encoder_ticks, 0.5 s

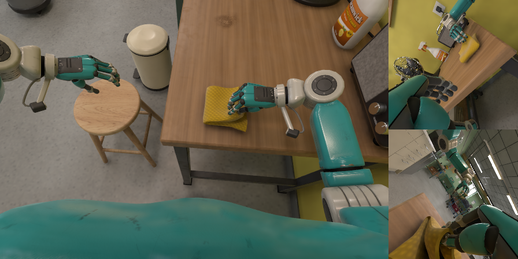R joints 23 23 -12 90 92 -83 -78, 325 -60 50, 5 52 -85, -3 85 52, 1, tips 10 22 84, 15 33 83, 1 32 84, -9 30 81, -19 31 73. L joints 19 56 -9 91 106 -70 -74, 345 216 79, 19 -26 -95, -29 91 -31, 42, tips 10 -5 82, 14 -57 83, 3 -57 83, -8 -57 80, -18 -58 72. Torso joints 307. Camera 107 6 414, 41 3 -91, 8 -100 0
2308,2309,1910,3067,3094,1108,1158,1,10,22,84,15,33,83,1,32,84,-9,30,81,-19,31,73,2269,2681,1941,3087,3254,1256,1208,42,10,-5,82,14,-57,83,3,-57,83,-8,-57,80,-18,-58,72,307

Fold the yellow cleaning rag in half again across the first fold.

2338,2323,1868,3154,3021,1111,1275,0,14,55,67,11,16,74,4,21,78,-9,29,80,-18,30,72,2268,2682,1941,3087,3254,1256,1208,42,10,-4,82,14,-57,83,2,-57,83,-8,-57,80,-18,-59,72,307
